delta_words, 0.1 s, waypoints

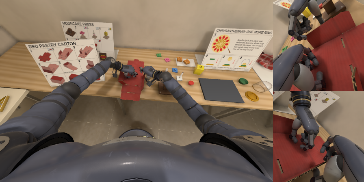R 51 568 465, -28 92 28, -52 -40 76, 27, tips 16 18 107, 17 75 107, 6 44 74, -10 40 66, -21 39 60. L -38 613 484, 18 98 3, -97 19 -14, 8, tips 17 -30 106, 18 -63 108, 6 -44 74, -10 -40 66, -22 -39 59. Base. Camera 614, 0 87 50, 100 0 0

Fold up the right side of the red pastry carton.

R left 25 up 3 away 8 tipnear 1 cw 12 tipleft 5 close 1t501501500m500500500r500500500l500500500 L left 3 down 11 near 2 tipaway 0 open 6t500506502i500500500m500500500r500500500l500500500 B500500501
